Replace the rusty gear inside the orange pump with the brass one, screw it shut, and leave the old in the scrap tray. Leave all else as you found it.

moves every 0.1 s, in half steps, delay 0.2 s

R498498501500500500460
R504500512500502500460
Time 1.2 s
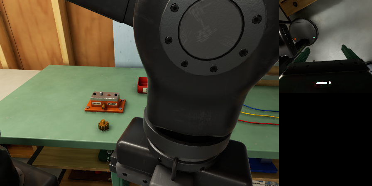C529 R507560280500600500593500464110e431462314

R516502528500504500460
R528506546500506500460
R537508562500510500460
R543508573500510500469
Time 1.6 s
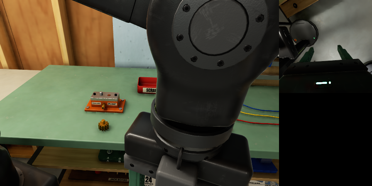C529 R510561284500600500593500462071e432462315

R543506577500510500500
R543508577500512500500
R545508576500512497500
R544508574500512497500
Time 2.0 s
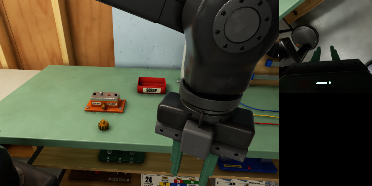C529 R520563299499600499589501455032e438464319

R543508573502510499500
R541510574502510499500
R541510574500512500500
R541508574500512500500
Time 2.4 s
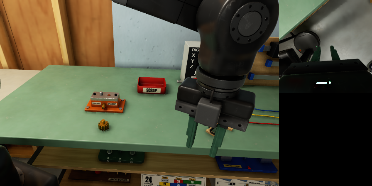C529 R530565315500600499585500447032e445467324

R542510576502510499500
R542510576502510499500
R543508573502512499500
R544508572500512500500
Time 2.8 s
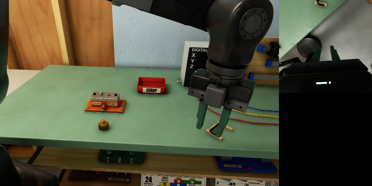C529 R540567332500600499580500440032e453471331

R543508573500510500500
R535508561502508499500
R522504541502508499500
R511500522
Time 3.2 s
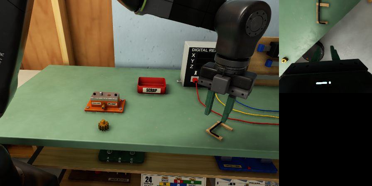C529 R550569348499600499575500434032e462478338

R503498508
hold
R497498500
hold
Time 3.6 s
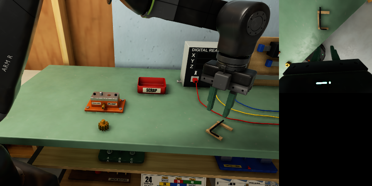C529 R552570352499600500573500432032e465481341

hold
hold
R496496498
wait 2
R498500501
R503508508500502500500
R510518517
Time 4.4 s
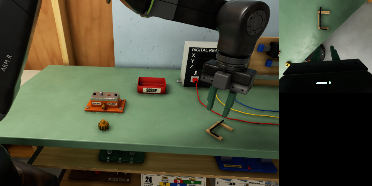C529 R552570352500600500573500432032e465480341

R519530530500504500500
R525536541500506500500
R527542544499508498500
R527542544500508497500
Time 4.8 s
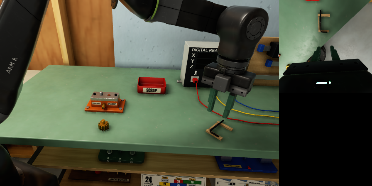C529 R555574356499600500572500430032e468484344

R527542544502508499500
R528542542500506500500
R521532532500504500500
R512520521502504499500
